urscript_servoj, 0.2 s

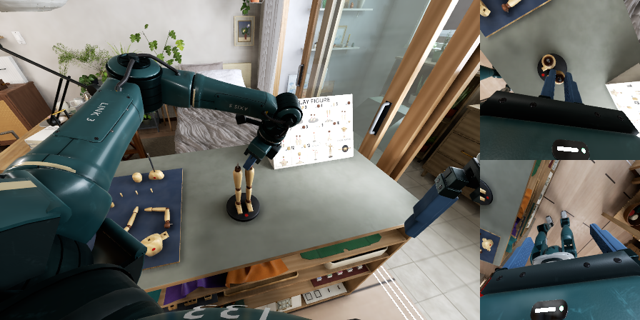R joints 94 37 -60 121 -69 116 -90, 326 -133 363, 0 0 -100, 0 -100 0, 110. L joints 105 34 -112 93 -92 96 147, 494 247 208, 0 42 -91, 100 2 1, 18. Torso joints 490. Base. Head 31 38. Camera 103 45 570, 67 41 -62, 52 -86 0
servoj([1.6470, 0.6415, -1.0446, 2.1079, -1.1979, 2.0167, -1.5723]) # right
rq_move(0) # right
servoj([1.8283, 0.5992, -1.9549, 1.6254, -1.6124, 1.6841, 2.5650]) # left
rq_move(214) # left
set_torso([0.490])
set_base([0.000, 0.000, 0.0000])
set_head([0.5447, 0.6709])

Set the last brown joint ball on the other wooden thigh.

rq_move(179) # left
